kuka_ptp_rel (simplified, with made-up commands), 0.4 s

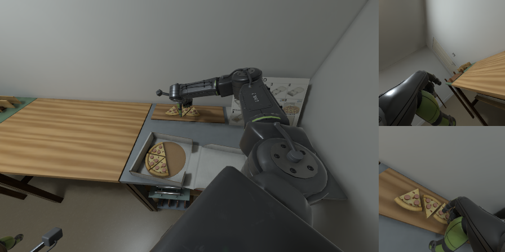R joints 88 57 -109 83 50 -72 100, 549 -465 922, 0 -4 -100, 49 -87 3, 50, tips 15 2 124, 15 91 125, 6 43 74, -10 40 66, -21 39 59. L joints 51 67 -90 136 -30 -86 103, 459 279 1002, 68 19 -71, -68 -18 -71, 57, tips 15 2 125, 15 -96 126, 6 -44 74, -10 -40 66, -21 -39 60. Torso joints 477. Base. Head -44 47. Camera 80 -56 1446, 49 -48 -73, -70 -71 0

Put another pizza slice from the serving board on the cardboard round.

R: PTP_REL {A1 -2.00, A2 -2.25, A3 2.84, A4 -12.32, A5 4.94, A6 -3.87, A7 3.61}
L: GRIP(56.7)
